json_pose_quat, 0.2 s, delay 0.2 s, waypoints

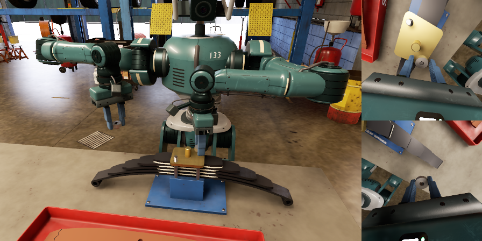R 336 -228 214, 0 0 -100, 73 -68 0, 30. L 353 34 163, 0 0 -100, -97 -24 0, 40. Base. Camera 934 64 540, -88 -13 -45, -15 99 0
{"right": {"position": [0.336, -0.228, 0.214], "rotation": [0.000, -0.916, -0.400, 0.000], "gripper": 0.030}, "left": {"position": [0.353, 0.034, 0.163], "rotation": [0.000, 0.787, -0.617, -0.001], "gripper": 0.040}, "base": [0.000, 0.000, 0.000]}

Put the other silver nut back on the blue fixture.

{"right": {"position": [0.337, -0.223, 0.214], "gripper": 0.018}, "left": {"position": [0.353, 0.034, 0.178], "rotation": [0.001, 0.785, -0.620, 0.000]}}
